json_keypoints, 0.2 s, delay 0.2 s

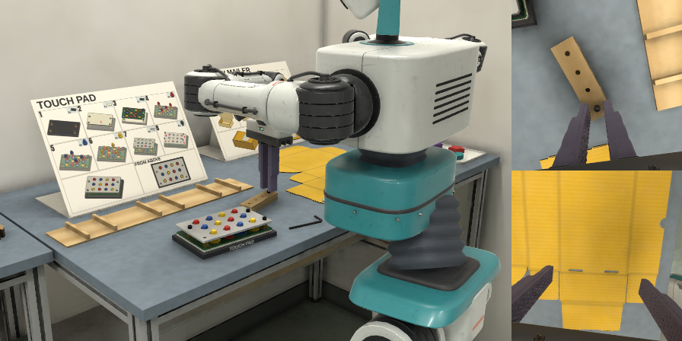R 332 -347 950, 0 0 -100, -97 23 0, 126. L 424 -99 861, 0 0 -100, 97 -22 0, 20. Base. Camera -446 1027 1354, 60 -74 -30, -78 -63 0
{"right": {"points": [331.8, -347.2, 1069.5, 402.4, -363.9, 949.4, 260.8, -330.1, 949.7]}, "left": {"points": [424.5, -98.8, 981.1, 443.9, -103.5, 861.1, 404.7, -94.5, 861.1]}, "base": [0.0, 0.0, 0.000]}

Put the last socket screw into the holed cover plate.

{"left": {"points": [424.3, -98.7, 975.4, 445.4, -103.8, 855.4, 403.2, -94.1, 855.4]}, "base": [-0.1, 0.0, 0.000]}
